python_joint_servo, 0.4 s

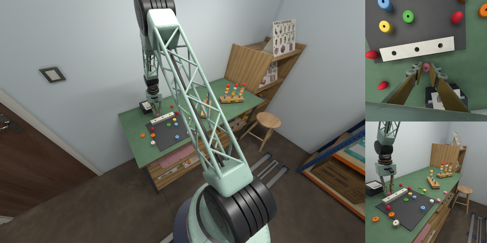R joints 6 53 94 0 32 12, 864 -82 27, 0 0 -100, 29 96 0, 26. Torso joints 155. Camera 48 167 785, 59 -37 -72, -54 -84 0
arm.servo_j([0.098, 0.926, 1.648, 0.000, 0.564, 0.201])
arm.gripper.move(0.026)
torso.move(0.155)

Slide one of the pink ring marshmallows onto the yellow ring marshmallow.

arm.servo_j([0.098, 0.913, 1.648, 0.000, 0.577, 0.201])
arm.gripper.move(0.022)
